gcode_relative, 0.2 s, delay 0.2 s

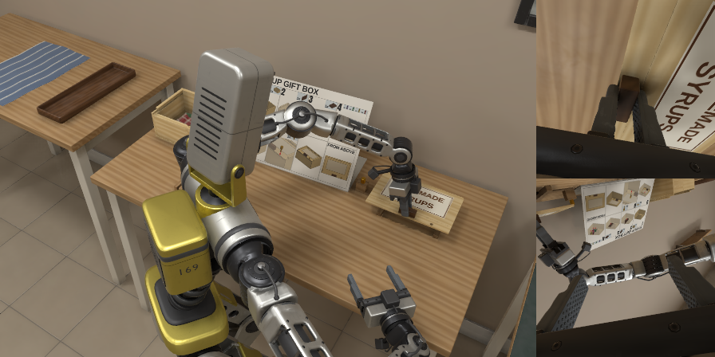R 337 -214 160, 17 99 -4, -99 17 0, 90. L 606 -7 81, 15 -21 -97, 82 57 0, 17. Base. Camera -191 -792 1150, 30 68 -67, 91 -41 0

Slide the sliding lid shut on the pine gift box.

T2 G91 G1 X0.1 Y-0.3 Z0.8 A0.0 B0.0 C0.0 S0.3
